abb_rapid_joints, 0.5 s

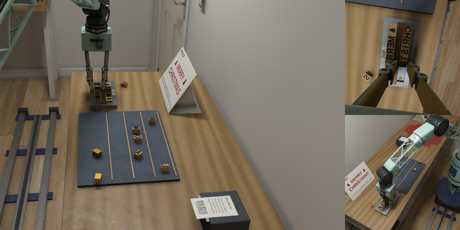R joints -16 52 70 0 58 155, 955 261 49, 0 0 -100, -65 76 0, 35. Torso joints 6. Base. Camera -247 -744 820, 77 40 -51, 50 -86 7
MoveAbsJ [-15.7,51.9,70.2,0.3,58.0,155.2], vmax, fine, tool0;
g_MoveTo 34.9;
Set_torso [6.0];
Set_base [0.0,0.0,0.0];

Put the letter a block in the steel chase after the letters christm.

MoveAbsJ [-15.4,50.9,70.9,0.3,58.3,154.5], vmax, fine, tool0;
g_MoveTo 32.5;
